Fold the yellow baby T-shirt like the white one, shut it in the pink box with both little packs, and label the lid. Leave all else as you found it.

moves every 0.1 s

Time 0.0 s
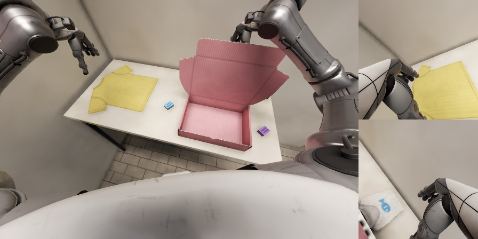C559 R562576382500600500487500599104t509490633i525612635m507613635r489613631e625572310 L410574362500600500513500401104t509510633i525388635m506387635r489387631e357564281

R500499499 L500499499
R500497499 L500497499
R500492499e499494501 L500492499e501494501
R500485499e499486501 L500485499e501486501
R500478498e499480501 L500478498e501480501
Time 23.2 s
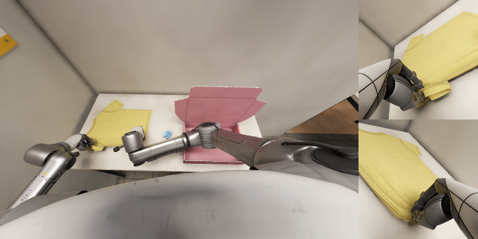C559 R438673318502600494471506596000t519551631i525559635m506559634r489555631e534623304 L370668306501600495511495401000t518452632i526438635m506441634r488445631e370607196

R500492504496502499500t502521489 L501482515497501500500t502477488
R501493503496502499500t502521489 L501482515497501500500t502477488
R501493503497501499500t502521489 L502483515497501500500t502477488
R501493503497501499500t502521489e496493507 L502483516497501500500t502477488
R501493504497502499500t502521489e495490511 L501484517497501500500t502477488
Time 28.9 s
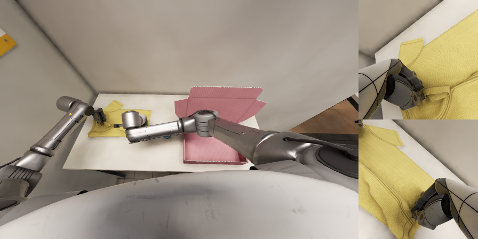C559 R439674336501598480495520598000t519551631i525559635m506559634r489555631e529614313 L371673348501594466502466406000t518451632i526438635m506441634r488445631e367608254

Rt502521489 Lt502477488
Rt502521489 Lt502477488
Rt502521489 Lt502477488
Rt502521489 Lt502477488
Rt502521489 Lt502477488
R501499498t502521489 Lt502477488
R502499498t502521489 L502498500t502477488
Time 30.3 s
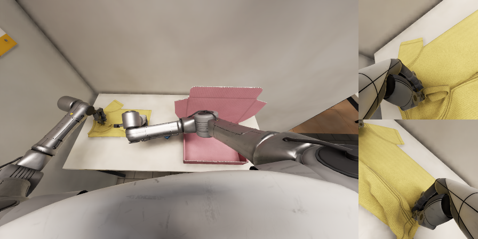C559 R439674336501598479495521598000t519550631i524559635m506559634r489555631e529614312 L371673348501594466502466406000t518452632i525438635m506441634r488444631e367608254

R500498503t497485503i501507500m500507501r500511500 L500499501t498513502i500496500m501493501r500492500
R501498503t498487503i500503500m501504501r500505500 L501499502t498511502i500499500m501496501
R501498503t498488502i500506501m501506501r500505500 L501499503t498512502i500495501m500494501r500494500
R501498504t499496500i500502500m500502500r500502500 L501498503t499504501i500498500m500498500
R501498504t499495500i500505500m500505500r500505500 L501498504t499505500i500495500m500495500r500494500
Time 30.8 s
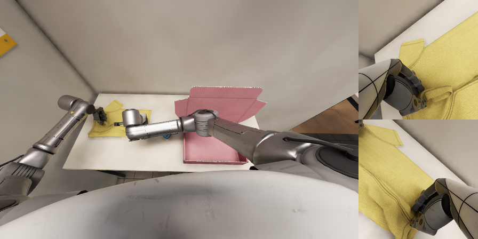C559 R439674338501598479495521598014t516535634i525565635m507566635r489566631e529613313 L371673350501594466502466406015t516466635i525434635m507434635r488434631e368608256

R501498504t500499500i500502500m500501500r500502500 L501499505t500501500i500499500m500499500r500498500
R502498504t499496500i500505500m500504500r500504500 L501499507t499504500i500496500m500496500r500496500
R502498504t499494500i500506500m500506500r500506500 L501498509500500500500t499506500i500494500m500494500r500494500
R502497504t499493500i500507500m500507500r500507500 L502497510t499506500i500493500m500493500r500494500
R502497504 L501497510r500496500
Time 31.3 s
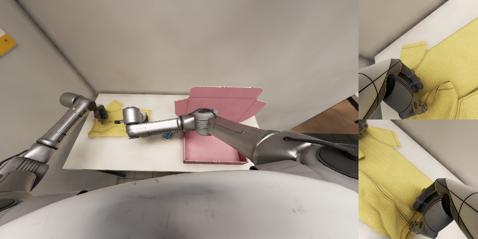C559 R439673341501598479495521598028t515528634i525573635m507573635r489573631e529612314 L371673354501594466502466406029t515472634i525427635m507427635r488426631e369608260

R502496503 L501497511
R502496503501500501500 L501497510502500500500
R502494502504500501500 L502494510507500500500
R503492500506500500500 L501491509510500501500
R503489499507500500500 L501488509512500501500
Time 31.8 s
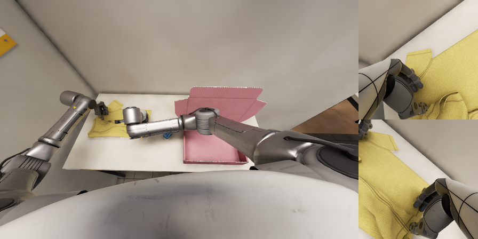C559 R440670342501599485495515599032t515526634i525575635m507575635r489575631e530612314 L371671361501597475502475403032t515473634i525425636m507425635r488425631e370608261

R502486500507500501500 L501484510513500500500
R502484501508500501500e501495505 L502481510512500500500
R502483500508500500500e501494506 L502478511512500501500
R503482499507500500500e500495505 L501476511512500501500
R503483499506500500500 L501479509511500500500
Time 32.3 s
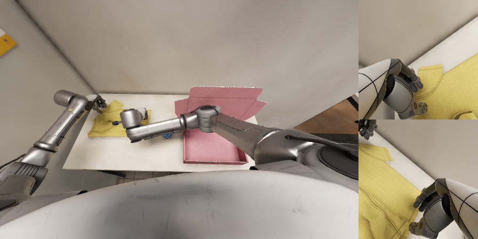C559 R441662343499600498495502600032t515526634i525575635m507575635r489575631e532610317 L371661368500600497502497400032t515473634i525425636m507425635r488425631e369610257

L501487505
hold
hold
R501499500
hold
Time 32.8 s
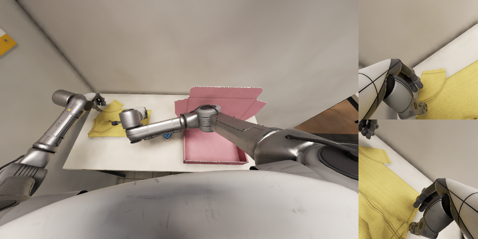C559 R441661344500600500495500600032t515526634i525575635m507575635r489575631e532610317 L371659369500600500502500400032t515473634i525425636m507425635r488425631e369610256

Ri500501500m500501500r500501500
R502499505500501500500t500499500 L502499504500503500500t500501500i500499500m500499500r500499500
R502500513500503500500 L503499511500507500500
R501502518500505500500 L503500515500509500500t500501500
R501503518500505500500 L503501516501509500500t500501500
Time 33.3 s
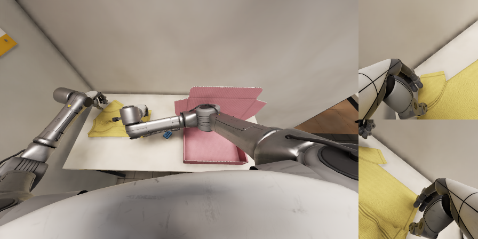C559 R441661349500600500500500600034t514526634i525576635m507576635r489576631e531609317 L372660374500600499492499400034t515474634i525424636m507424635r488424631e369608260

R502503518500504500500 L503501515501509500500
R502502517501504501500 L504501514500510500500
R502503516501505501500e493494502 L504501514500510500500
R502504516501505500500 L505501515501509500500
R501505517500504500500 L504503515501509500500
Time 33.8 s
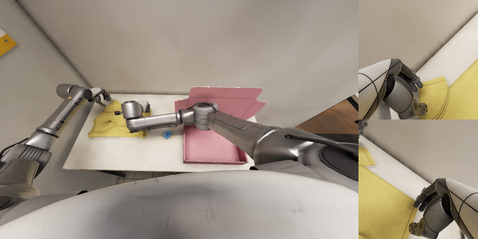C559 R441664359500600500508500600034t514526634i525576635m507576635r489576631e528607318 L374662382500600500475500403034t514474634i525424636m507424635r488424631e371604270

R501505516500504500500e491492503 L504504514501509501500
R502505516501504500500e491487507 L504505514500509501500
R502506515501504500500e491484509 L504506514500510500500
R502507515500504501500e490484509 L504509514500510500500
R501508515500504501500e489486506 L504512514500509500500
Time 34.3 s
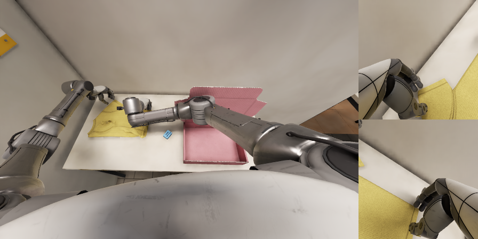C559 R441668367500600500515500599034t514526634i525576635m507576635r489576631e524601321 L375667390500600500458500409034t514474634i525424636m507424635r488424631e375601281

R501509515500503500500e487487503 L504514514500509500500
R501509514500503500500e486488502 L504515513501509500500
R501505509e489491501 L504510508501506501500
R502501503
hold
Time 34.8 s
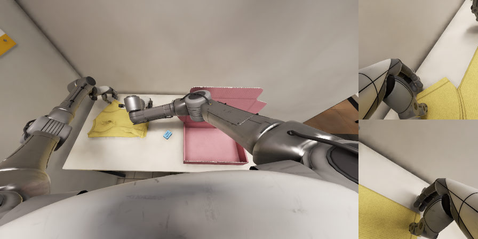C559 R441672372500600500518500598034t514526634i525576635m507576635r489576631e520596322 L376672394500600500449500414034t514474634i525424636m507424635r488424631e384598292

L501497498500500500500
hold
R501500500500501500500
L502499498
hold
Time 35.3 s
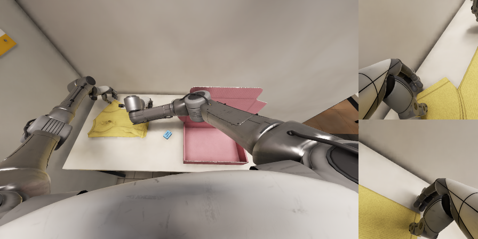C559 R441672372500600500519500598034t514526634i525576635m507576635r489576631e520596322 L376672395500600500449500414034t514474634i525424636m507424635r488424631e384598293

hold
R502501498 L502500498
R502505498e496498499 L502503498
R501507499501500500500e493496499 L502505498
R501506499e493496499 L502506498500500501500
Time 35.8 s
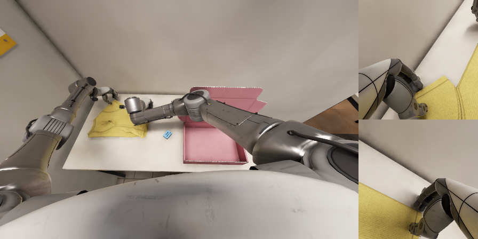C559 R441674372500600501519499598034t514526634i525576635m507576635r489576631e519596322 L376674395500600500449500414034t514474634i525424636m507424635r488424631e385598294

R501504498e495498499 L502504498
Re497499499
hold
hold
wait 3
L502497497
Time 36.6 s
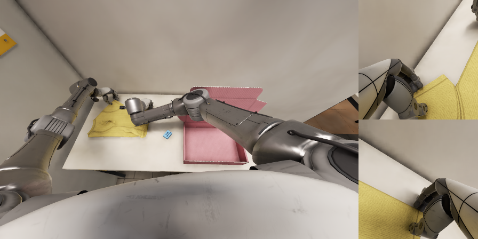C559 R441675372500600501519499598034t514526634i525576635m507576635r489576631e519595322 L376675395500600500449500414034t514474634i525424636m507424635r488424631e385598294

hold
hold
hold
hold
R501500499 L502500498
R501501499 L502501498
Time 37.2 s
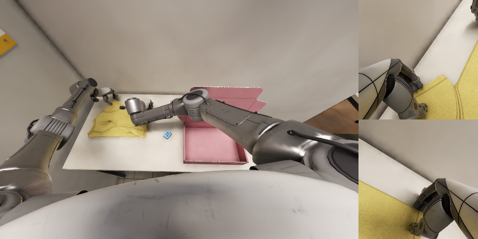C559 R441675372500600501519499598034t514526634i525576635m507576635r489576631e518595322 L376676394500600500449500414034t514474634i525424636m507424635r488424631e385598294

L502502498
L501501498
R502500499 L501502498
L502501498
R501500499 L502502498
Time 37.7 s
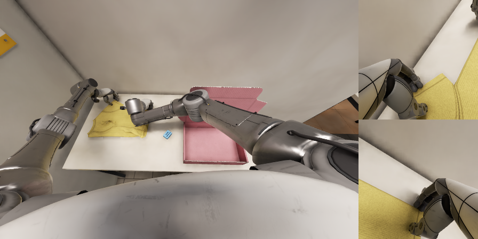C559 R441676372500600501519499598034t514526634i525576635m507576635r489576631e518595322 L376677395500600500449500414034t514475634i525424635m507425635r488424631e386598295

R501500499
R501501499
R501501500
hold
Lm499498501
Li500499500
hold
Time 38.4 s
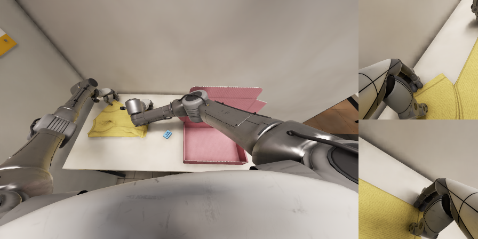C559 R441677372500600501519499598034t514526634i525576635m507576635r489576631e517596322 L376677395500600500449500414034t514475634i525424635m506425635r488424631e387598296

hold
R501501499 Lm500498501
R501502499
R501502499
hold
R501502500 Li501499500
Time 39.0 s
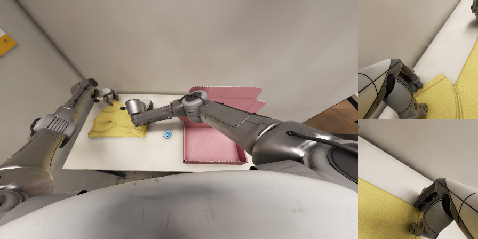C559 R441677372500600500519500598034t514526634i525576635m507576635r489576631e517596322 L376677395500600501449500414034t514475634i525424635m506424635r488424631e387598296

Lm501498501
L502502498t500499499m501497501
hold
Rm499501500
Li500499500
L502502497t500499500i499500500m500499501r500502500
Lt500495500i499503500m500501500r500505500
Rt500503500i500498500m501498500r500498500 Lt501487498i499507499m500503500
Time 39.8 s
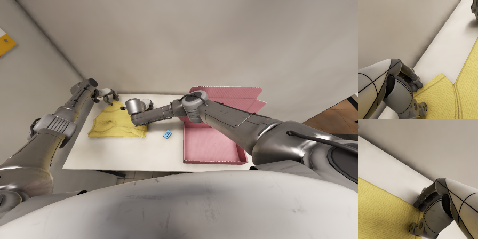C559 R441677373500600500519500598034t514525634i525576635m506576635r489576631e517596322 L376677395500600501449500414033t515473633i525424635m507425635r488426631e387598296

Rt501508499i500496500r500495500 Lt502478494i499513497m500506498
Rt502519496i499491498m500495499r500495500 Lt502475492i499515496m500508498r500503500
Rt503527492i499486496m500493498r500496500 Lt500486495i499509498r500504500
R502501499t501519494i499490497r500496500 L502501498t498500501i500502500m500503501r500504500
Rt499504499i500497500m500497500r500496500 Lt498506503i500499501m500500502r500504500
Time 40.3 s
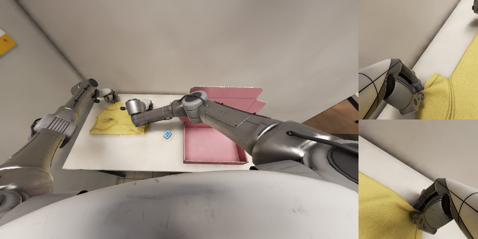C559 R441678372500600500519500598003t518547629i524564633m507568633r489569631e517596321 L376678395500600501449500414002t518454629i524437633m507434632r488433631e387598295

R502500499t498494502i500502501m500500501r500496500 L501501497t498508503i500498501r500503500
R501501499t498492503i500502501r500497500 L501502497t498507503r500503500
Rt498493503i500502501m500501501r500497500 Lt498506502i501497501m500499502
R501502499t498494502i501503501 L501502497499500500500t498506502m500498502
Rt498494502i501503501 Li501498501r500501500
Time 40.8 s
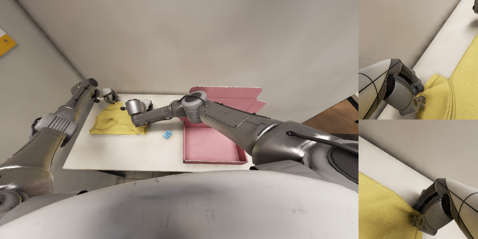C559 R441678373500600501519499598010t517541632i524566634m506567634r489565631e517596321 L376678395500600500449500414010t517461632i525434634m507434633r488436631e387598297

Rm500501501 Lt499506502
Li500499501
Rt499493502i500503501m500502501r500502500 Lt499506502i500498501m500497502r500497500
Ri500501501m500501501r500504500 Lm500498502r500495500
Rt499498501r500501500 L501502497t499506502m500497502
Rt500504499i500498499m500499500r500499500 Lt499506502m500497502
Rt500509498i499495499m500498500r500497500 Lt499507501m500496502
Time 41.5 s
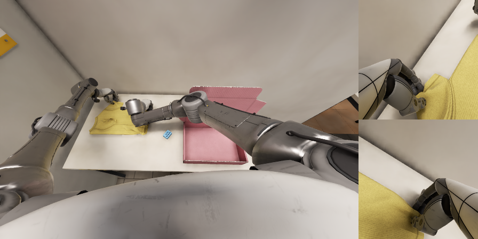C559 R441677373500600501519499598011t517539633i525566634m506567634r489566631e517596322 L376677395500600500449500414014t516463634i525432635m506434634r488432631e387598297

Rt501515495i499492498m500496499 Lt500502501i500502500m500500501r500502500
Rt502521491i499488496m500494498 L501502496t500496499i500503499r500505500
Rt501516493m500494499r500498500 Lt501486496i499508498m500502500r500505500
Rt500513494i499492497m500496499 Lt502478492i498512496m500504498r500504500
Rt501517492i498489496m500495498r500498500 Lt502476490i498513495m500506498
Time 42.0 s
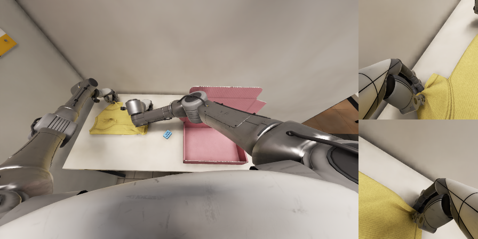C559 R441678373500600501519499598000t518547630i525562633m506563633r489563631e517596321 L376677395500600500449500414000t518454631i524438634m506437633r488437631e387598296

Rt501518492i498488496m500495498r500498500 Lt501481491i499511495r500502500
Rt501519492 Lt501481491i499512495m500504499
Rt501519491m499495498 L501501498t501481491i498513495m500504499
Rt501519491i498487495m499494498r500499500 L502502498t501481491r500501500
R501503499t501518491 Lt501482492r500501500
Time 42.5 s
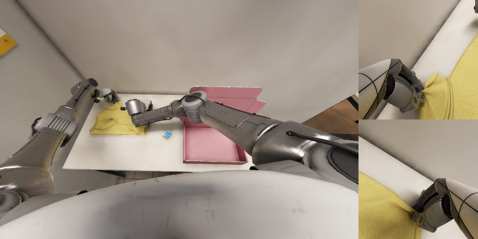C559 R441678373500600501519499598000t518548631i524563634m506562633r489561631e517596321 L376678395500600500449500414000t518452631i524438634m507439633r488439631e387598297

Rt501519491 Lt501481491i498514495m499504499r500502500
Rt501520491i499486495r500499500 Lt501480491r500501500
Rt501520491 Lt502480491i498515495m500505499
Rt502520491m500495498 L501502498t502480490r500501500
Rt502520490m500494498 Lt502479490i498515494m500505498
Rt502520490i497485494r500499500 Lt502478490i498516494r500502500
Rt502520490 Lt502478490
Rt502520490 Lt502478490m500505498
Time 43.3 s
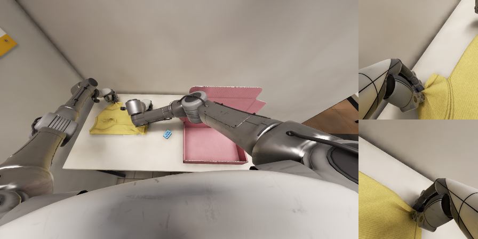C559 R441677373500600501519499598000t518548631i524563634m506560633r489559631e517596322 L376677395500600500449500414000t518452632i525438635m506441633r489442631e388598297

Rt502520490 Lt502478489m500506498
R502502499500499500500t502520490 L501500496500499500500t502478489
R502500498501499500500t502520490e498497502 L501493490502498499500t502477489
R501497497502500499500t502521490e498494502 L501485485504496499500t502477489i497517493r500501500
R501494496503500499500t502521490e497493502 L501481483504495498500t502477489
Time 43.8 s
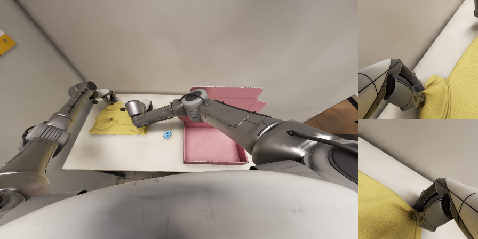C559 R441677372501600503519497598000t518548631i524563634m506560634r489559631e518595322 L376674391501600503452503412000t518452632i524438635m507441634r489443631e382601287

R501492495504500499500t502521490e497494502 L501479482504495497500t502477489
R502491496504500499500t502521490e498495501 L501479483505495497500t502477489
R502493495504500499500t502521490i498484494m500494498e498498500 L502481483505496497500t502477489i498518493
R501493496504500499500t502521490 L501482483504496498500t502477489
R500493495504500499500t502521490r500499500 L501483482504495498500t502477489m499507498r500501500
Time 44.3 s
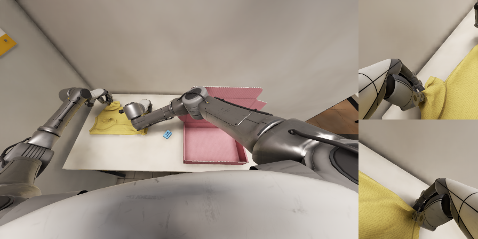C559 R441674370502599511518489598000t518549632i524563635m506560634r489559631e518593324 L376665383504599511460512409000t518452632i525438635m507441634r489443631e372604271

R500493495504500499500t502521489i498483493m500494497 L501482482505494497500t502477488m499507497
R501493494504500500500t502521489 L500481482506494497500t502476488
R501493494504500500500t502521489 L501480482506494498500t502476488i497518493r500501500
R502494494505500499500t502521489 L501480481506494498500t502476488
R501494494505500499500t502521489 L502482481506494498500t502476488
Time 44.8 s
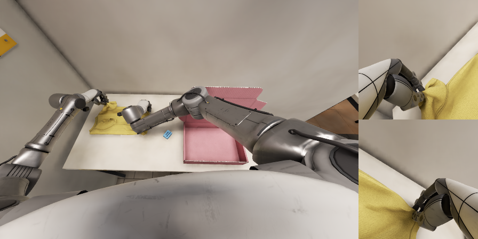C559 R441670368504598519518481596000t518549631i524563635m506560634r489558631e518593324 L376655375506597522471523407000t518452632i525438636m506442634r489445631e367607255

R501495494505500499500t502521489e497506495 L501485481506494498500t502476488m500507497
R501496494505500499500t502521490i498483494 L501489481506494498500t502476488i497518492
R501498493504500499500t502521490 L501493481506495498500t502476488
R501499493504500499500t502521489 L501499482506495498500t502476488
R501500493505500499500t502522489i497483493m500493497r500499500 L501504483506495499500t502476488
